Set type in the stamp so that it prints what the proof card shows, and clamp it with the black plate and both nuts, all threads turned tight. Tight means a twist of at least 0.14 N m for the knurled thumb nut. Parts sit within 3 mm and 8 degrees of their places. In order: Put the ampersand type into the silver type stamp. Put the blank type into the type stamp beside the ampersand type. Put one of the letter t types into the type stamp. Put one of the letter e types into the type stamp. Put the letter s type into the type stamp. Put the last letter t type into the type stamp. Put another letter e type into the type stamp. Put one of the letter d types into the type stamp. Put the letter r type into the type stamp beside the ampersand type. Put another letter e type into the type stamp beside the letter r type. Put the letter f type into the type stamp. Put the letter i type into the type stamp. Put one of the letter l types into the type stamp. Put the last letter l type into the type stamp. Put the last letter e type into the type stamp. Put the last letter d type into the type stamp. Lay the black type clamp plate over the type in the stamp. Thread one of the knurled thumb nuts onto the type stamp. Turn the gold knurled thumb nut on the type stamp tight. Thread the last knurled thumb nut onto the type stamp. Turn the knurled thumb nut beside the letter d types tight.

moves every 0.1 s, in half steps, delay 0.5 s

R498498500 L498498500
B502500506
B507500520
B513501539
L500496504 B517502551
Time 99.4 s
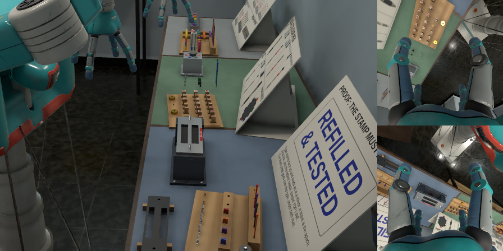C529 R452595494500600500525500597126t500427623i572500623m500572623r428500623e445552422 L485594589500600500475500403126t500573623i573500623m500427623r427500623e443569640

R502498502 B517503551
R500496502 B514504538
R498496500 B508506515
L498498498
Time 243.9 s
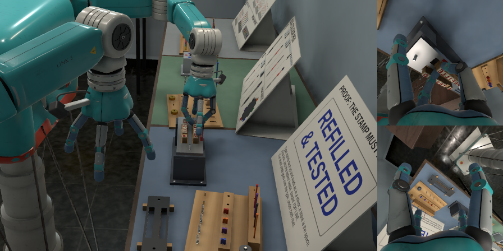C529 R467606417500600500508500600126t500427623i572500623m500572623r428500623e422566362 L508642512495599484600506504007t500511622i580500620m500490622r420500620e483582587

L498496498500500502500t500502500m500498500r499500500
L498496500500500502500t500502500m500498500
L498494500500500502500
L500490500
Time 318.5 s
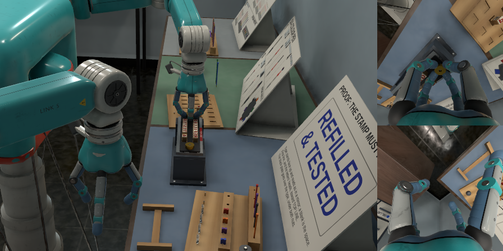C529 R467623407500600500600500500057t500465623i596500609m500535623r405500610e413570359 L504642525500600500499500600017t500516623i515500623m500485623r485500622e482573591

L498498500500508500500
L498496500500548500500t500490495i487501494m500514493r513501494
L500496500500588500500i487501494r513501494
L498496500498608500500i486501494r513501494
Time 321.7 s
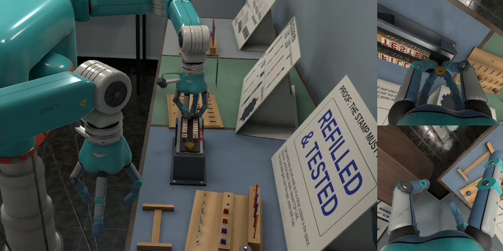C529 R467624407500600500600500500057t500465623i596500609m500535623r405500610e413570359 L504642525500600500416500554017t500516623i515500623m500485623r485500622e482579593

Li486502493r513502493
Li486502493r513502493
Lt500492496i489502495m500510495r510502495
L498494500500498498500t500497499i496501499m500504499r503501499
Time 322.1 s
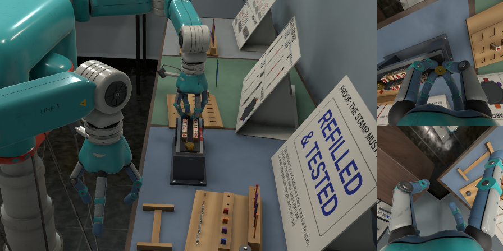C529 R467624407500600500600500500057t500465623i596500609m500535623r405500610e413570359 L504642525500600500461500592017t500515623i515500623m500485623r485500622e482580593

L498490500500492498500t500501500i501500500m500499500r499500500
L498486500500468500500t500502500i502500500m500498500r498500500
L498484500500440500500t500503499i503500499m500497499r497500499
L498490500500412500500r498500500
L498496502500394500500t500501500i503500500m500497500r498500500
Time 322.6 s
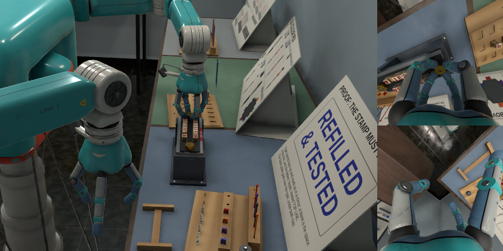C529 R467624407500600500600500500057t500465623i596500609m500535623r405500610e413570359 L504642525500600500461500592017t500516623i516500623m500485623r485500623e482580593

L498496502500386500500t500501500
L498496500500382500500r499500500e500494500
L500496500500380500500t500501500
L500498500500380500500
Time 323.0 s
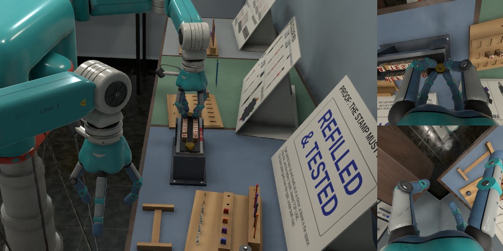C529 R467624407500600500600500500057t500465623i596500609m500535623r405500610e413570359 L504640525500600500434500575022t500518623i518500623m500483623r482500622e482579593

L498498502500380500500t500500501r499500501
Re498500500 L498496502500382500500e500490502
L498496502500382500500
L498496500500380500500
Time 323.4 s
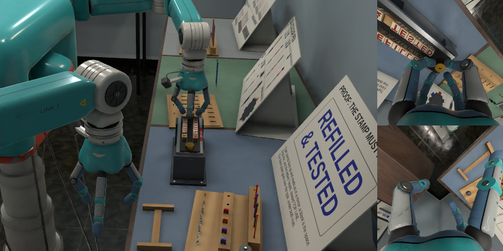C529 R467624407500600500600500500057t500465623i596500609m500535623r405500610e413569359 L504640525500600500401500487026t500520622i520500623m500480623r481500623e482578593

L498496500500382500500
L500496500500382498500
L500496502500380498500
L498496502500380500500
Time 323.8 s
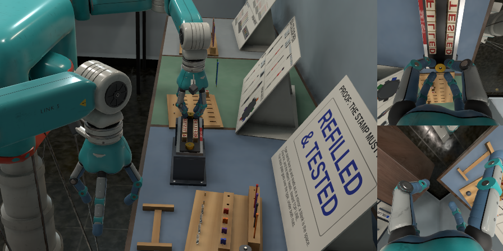C529 R467624407500600500600500500057t500465623i596500609m500535623r405500610e413569359 L504640525499600500448500415026t500520623i520500623m500480623r480500624e482577593

L498496500500382500500e498486500
L498496500500382500500
L498496500500382500500
L498494500500380500500
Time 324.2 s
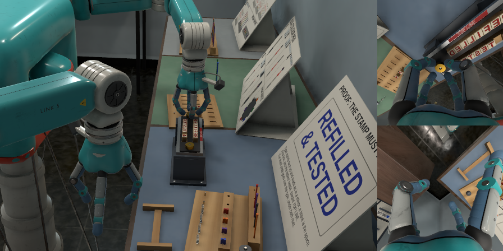C529 R467624407500600500600500500057t500465623i596500609m500535623r405500610e413569359 L505640525500600500533500406026t500520623i520500623m500480623r480500624e482576593

L498496500500382500500
L498498500500382500500
L498498500500382500500
L498496502500382500500
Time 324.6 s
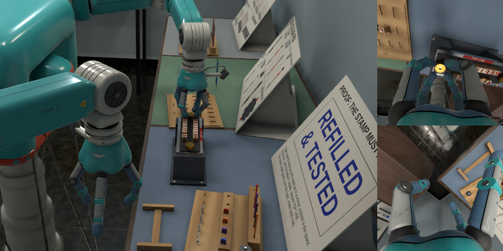C529 R467624407500600500600500500057t500465623i596500609m500535623r405500610e413570359 L505640525500600500594500467026t500520623i520500623m500480623r480500624e481574592

L498496500500380500500
L498500500500382500500
L500504500500396500500
L500506500500416500500
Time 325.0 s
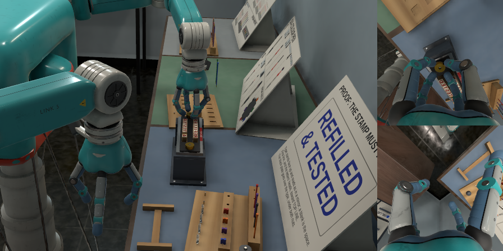C529 R467624407500600500600500500057t500465623i596500609m500535623r405500610e413570359 L505640525500600500586500552026t500520623i520500623m500480623r480500624e481573592

L498504500500450500500
hold
L498496502500498500500
hold
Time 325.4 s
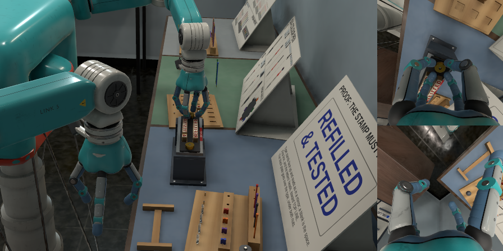C529 R467624407500600500600500500057t500465623i596500609m500535623r405500610e413570359 L505641525500600500518500598026t500520623i520500623m500480623r480500624e481572592

hold
hold
L498498500500502500500t500494500i495500500m500504501r506500500
L498498500500506500500
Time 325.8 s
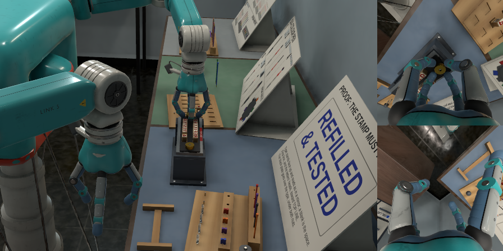C529 R467624407500600500600500500057t500465623i596500609m500535623r405500610e413570359 L505642525500600500495500600026t500520623i520500623m500480623r480500624e481572591

L498498500500514500500t500494500i494500500m500505500r506500500
L498496500500528500500t500499499i494500499m500507499r507500499
L498496500500564500500t500496498i496500498m500505498r505500498
L500496500500600500500t500492496i491500495m500510495r511500494e500498502
L498496500500616500500t500488494i485500492m500515492r516500491
L498496500500620500500t500488494i484500492m500516491r516500491
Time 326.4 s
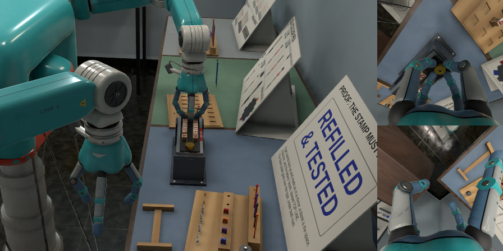C529 R467624407500600500600500500057t500465623i596500609m500535623r405500610e413570359 L504642525500600500499500600020t500516624i517500624m500483624r483500624e481572591

L498496500500620500500
L498496500500618500500
L498494500500620500500
L498494500498620500500
